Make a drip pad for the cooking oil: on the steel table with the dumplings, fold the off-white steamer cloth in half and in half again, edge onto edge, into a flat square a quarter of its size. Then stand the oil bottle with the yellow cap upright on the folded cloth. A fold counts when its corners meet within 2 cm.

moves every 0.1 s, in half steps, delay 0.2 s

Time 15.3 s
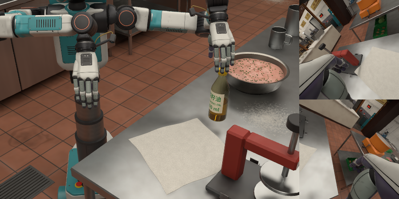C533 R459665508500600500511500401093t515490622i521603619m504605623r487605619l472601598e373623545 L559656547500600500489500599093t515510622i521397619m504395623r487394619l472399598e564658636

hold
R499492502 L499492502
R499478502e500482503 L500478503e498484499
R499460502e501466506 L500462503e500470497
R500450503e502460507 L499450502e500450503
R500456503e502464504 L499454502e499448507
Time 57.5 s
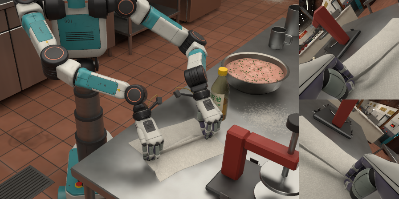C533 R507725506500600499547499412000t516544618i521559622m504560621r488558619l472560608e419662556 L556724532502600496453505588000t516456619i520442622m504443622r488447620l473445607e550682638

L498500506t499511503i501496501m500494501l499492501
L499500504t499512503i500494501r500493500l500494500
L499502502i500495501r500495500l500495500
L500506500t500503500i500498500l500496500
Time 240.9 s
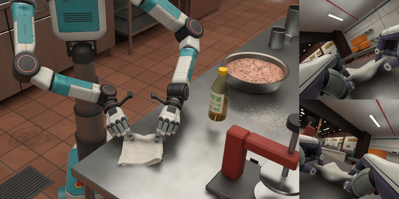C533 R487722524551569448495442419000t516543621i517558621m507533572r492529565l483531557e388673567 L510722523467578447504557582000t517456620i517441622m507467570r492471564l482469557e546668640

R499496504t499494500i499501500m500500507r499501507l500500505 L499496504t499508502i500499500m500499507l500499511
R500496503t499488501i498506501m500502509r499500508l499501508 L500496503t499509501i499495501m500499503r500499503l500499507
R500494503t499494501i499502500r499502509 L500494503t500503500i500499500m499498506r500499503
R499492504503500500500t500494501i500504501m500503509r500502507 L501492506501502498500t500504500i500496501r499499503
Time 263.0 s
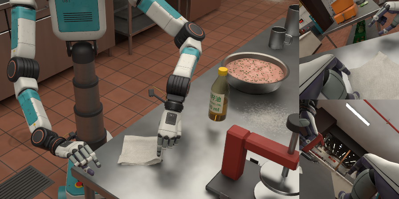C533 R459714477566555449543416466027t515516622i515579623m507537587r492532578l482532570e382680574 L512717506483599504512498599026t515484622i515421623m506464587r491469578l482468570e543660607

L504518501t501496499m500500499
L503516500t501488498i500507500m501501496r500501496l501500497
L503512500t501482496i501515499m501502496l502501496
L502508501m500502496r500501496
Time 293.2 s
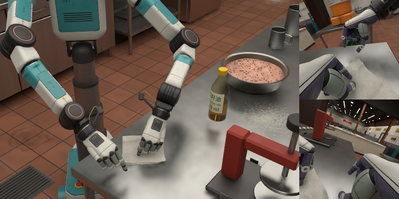C533 R478717483543590499557472422027t515516622i515579623m507537587r492532578l482532570e391639548 L495724511463593505513500599000t517460621i516436622m506463587r491468578l482467570e539667610

R473498495473498488500 Lt498502501
R473498495472498487500 Li499496501
R473500495469498487500 Li499495501
R473498495467498486500
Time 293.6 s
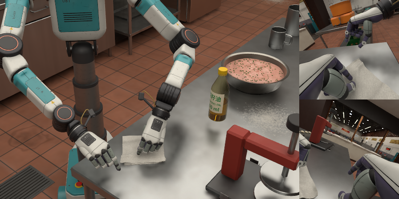C533 R473715481549586486556457429027t515516622i515579623m507537587r492532578l482532570e379651552 L495724511463593505513500599000t516460621i516440621m506463587r491468578l482467570e539667610

R471502494469498487500 Lt499502500i500501500
R470502496469498487500 Li501504499
R471502497470498486500 Li501505499
R474504497470500486500
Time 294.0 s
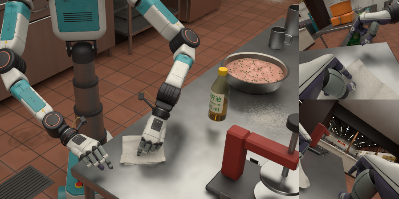C533 R467714479557576468552437443027t515516622i515579623m507537587r492532578l482532570e374669564 L495724511463593505513500599000t516460622i516436622m506463587r491468578l482467570e539667610

R478504498473500488500 Li499497501
R482502500476498491500 Lt499502501
R487500500482498493500
R493502499491500495500 Li500502500
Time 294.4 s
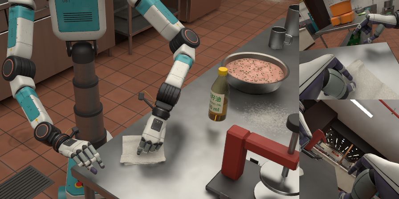C533 R461715477563561453546421459027t515516622i515579623m507537587r492532578l482532570e379679573 L495724511463593505513500599000t516460621i516440622m506463587r491468578l482467570e539667610

R497500500 Li501504499
Li501505499
hold
Li499496501
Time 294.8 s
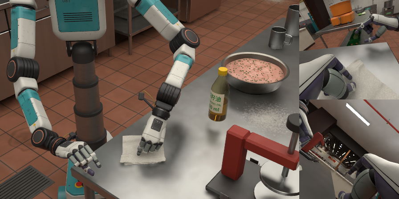C533 R459715477566555448543416466027t515516622i515579623m507537587r492532578l482532570e382680574 L495724511463593505513500599000t516461622i516439622m506463587r491468578l482467570e539667610

Lt499509500i499494501
L499496502t498513500i499493501
L499488502t498514500
L500468500t499510500
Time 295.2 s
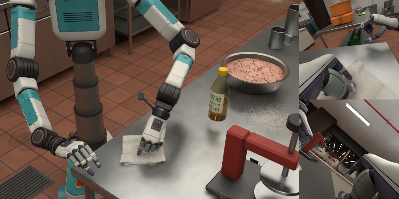C533 R459715477566555449543416466027t515516622i515579623m507537587r492532578l482532570e382680574 L495724511463593505513500599000t516464622i516437622m506463587r491468578l482467570e539667610

L500448500t500501500
L502430501t501497500
L500418500
L500428500
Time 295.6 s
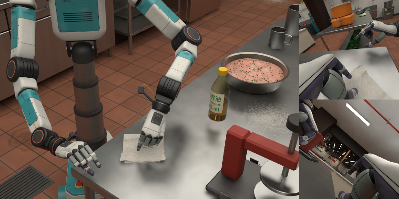C533 R459715477566555449543416466027t515516622i515579623m507537587r492532578l482532570e381680574 L495716511463593505513500599011t515474622i515434623m506463587r491468578l482467570e541665610

L500448500t500499500
L500474500
hold
L499498502
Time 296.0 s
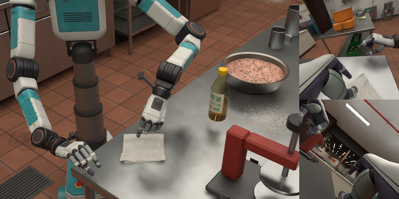C533 R459715477566555449543416466027t515516622i515579623m507537587r492532578l482532570e381680574 L495702511463593505513500599008t515472622i515434623m506463587r491468578l482467570e544660610

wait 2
L500500500t500504502i500494501m500498504r500500501
Lt499515503i501482501m499487520r499497513l500499506
Lt500526502i503473499m498466532r497480534l497488523
Lt500532499i504473497m498448530r496448541l492461534
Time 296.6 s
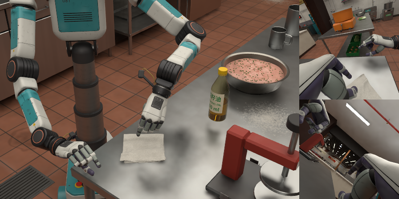C533 R459715477566555449543416466027t515516622i515579623m507537587r492532578l482532570e381680574 L495702511463593505513500599009t515472622i515433623m506463588r491468579l482467570e544660610

Lt500525498i503481497m499452517r497434527l490440523
Li503488497m499468505r499448508l493445505
Lt500506498m500481499r501475498
Lm500489499r500490498l500487495
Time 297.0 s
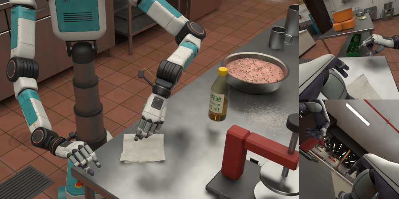C533 R459715477566555449543416466027t515516622i515579623m507537587r492532578l482532570e381680574 L495702511463593505513500599081t515504624i519402621m504415623r487423622l474433605e544660610

L502498501t500499499i501502500m500500499r500498499l500497499
L506490505t500495500i500506502m500508500r500504499l501502501
L514480512500502497500t500492500i500509502m500512500r500508499l501506503e516480508
L526464522499504494500t500490500i500508502m500512500r500510499l500507504
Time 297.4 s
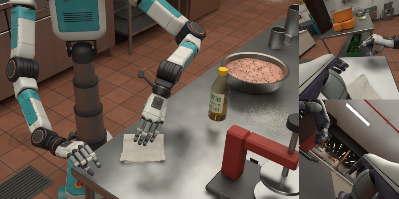C533 R459715477566555449543416466027t515516622i515579623m507537587r492532578l482532570e381680574 L495702511463593505513500599093t515509622i521397619m504397623r487396620l471400599e544660610

L538448529499504494500t500489500i500507502m500510500r500510500l500506503
L547436537498504493500t500489500i500507502m500505500r500505500l500506503
L555426540498506493500t500496500i500508501m500503500r500505500l500503501
L558424543498508493500t500498500r500504500l500504501
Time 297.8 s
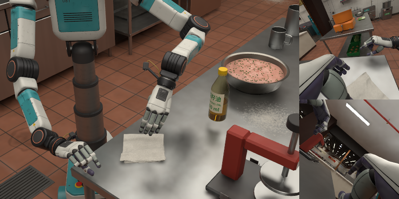C533 R459715477566555449543416466027t515516622i515579623m507537587r492532578l482532570e382680574 L501695515466594505515500599074t515499622i521407622m504411623r488407619l472407603e549654614

L558424543498506493500t500499500r500504500l500503501
L558424543499506492500t500497500
L557424545499506492500t500499500i500501500m500501500
L555424543498506493500t500494500i500504501m500502500
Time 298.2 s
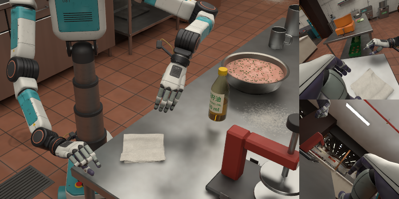C533 R459715477566555449543416466027t515516622i515579623m507537587r492532578l482532570e382680574 L514678524472596504519501598063t515493622i521415623m504414623r488413619l472412605e558641623

L558428543498506493500t500499500i500499500m500501500
L561438546499508492500m500499500
L564452548498508490500m500499500
L570474550498508490500
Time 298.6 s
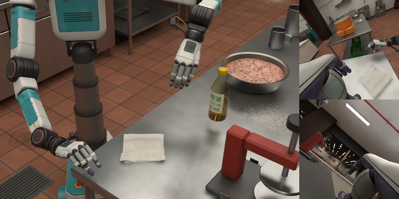C533 R459715477566555449543416466027t515516622i515579623m507537587r492532578l482532570e382680574 L527662534478598504524502597057t515489622i521417623m504415623r488414619l472413605e563626634

L575494554498508490500
L579510558498508490500e488418558
L579518561497508487500
L581520559497508487500
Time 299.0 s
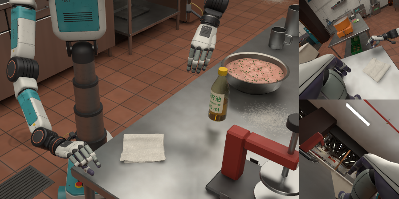C533 R459715477566555449543416466027t515516622i515579623m507537587r492532578l482532570e382680574 L542655545486599503530502595061t515490622i521414623m504415623r488414619l472413605e563607647

L581520559499508489500
L572520555498508490500
L560516547498508490500
L543510533499506492500
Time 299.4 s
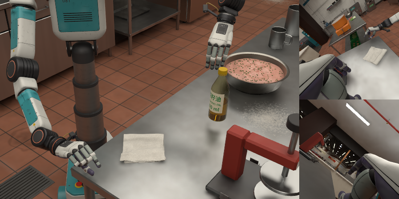C533 R459715477566555449543416466027t515516622i515579623m507537587r492532578l482532570e381680574 L561660558495600501536501593061t515490622i521414623m504415623r488414619l472413605e560596657

L526506519
L511504509
hold
hold
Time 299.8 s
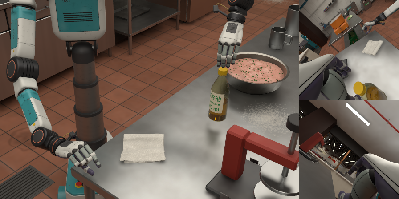C533 R459715477566555449543416466027t515516622i515579623m507537587r492532578l482532570e381680574 L571662566500600500540500592061t515490622i521414623m504415623r488414619l472413605e559595661

hold
hold
L500508500
L499518502
L499532502500502500500
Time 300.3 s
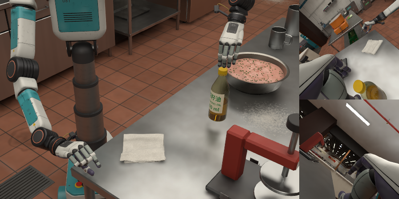C533 R459715477566555449543416466027t515516622i515579623m507537587r492532578l482532570e381680574 L571663566500600500540500592061t515490622i521414623m504415623r488414619l472413605e559595661

L497542500
L498548499
L500544500
L499532502
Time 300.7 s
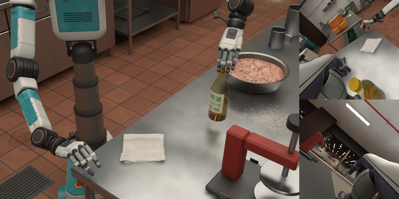C533 R459715477566555449543416466027t515516622i515579623m507537587r492532578l482532570e381680574 L571670566500600500541500591061t515490622i521414623m504415623r488414619l472413605e560597660

L499520502
L499510502
hold
hold
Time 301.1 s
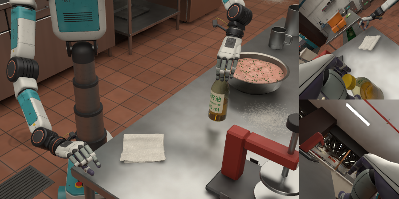C533 R459715477566555449543416466027t515516622i515579623m507537587r492532578l482532570e381680574 L571677566500600500541500591061t515490622i521414623m504415623r488414619l472413605e560600658

hold
Lt500497500m500504500r500504500l500501500
Lt500493500i500504500m500507500r500507500l500504501
Lt500490500i500507500m500510500r500510500l500507502
Lt500490500i500508500m500511500r500511500
